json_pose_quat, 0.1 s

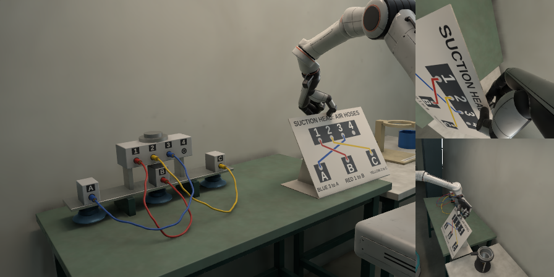R 723 -321 247, -33 -67 -67, 86 7 -50, 0, tips 25 55 154, 27 74 157, 9 62 97, -14 57 87, -29 57 78. Base. Camera -296 780 490, 86 -46 -21, -48 -87 -4
{"arm": {"position": [0.723, -0.321, 0.247], "rotation": [0.076, 0.553, 0.726, -0.402], "gripper": 0.000, "thumb": [0.025, 0.055, 0.154], "index": [0.027, 0.074, 0.157], "middle": [0.009, 0.062, 0.097], "ring": [-0.014, 0.057, 0.087], "little": [-0.029, 0.057, 0.078]}, "base": [0.000, 0.000, 0.000]}

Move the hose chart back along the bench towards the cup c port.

{"arm": {"position": [0.723, -0.320, 0.247], "thumb": [0.028, 0.078, 0.140], "index": [0.032, 0.051, 0.140], "middle": [0.009, 0.062, 0.093], "ring": [-0.015, 0.058, 0.083], "little": [-0.030, 0.058, 0.075]}}
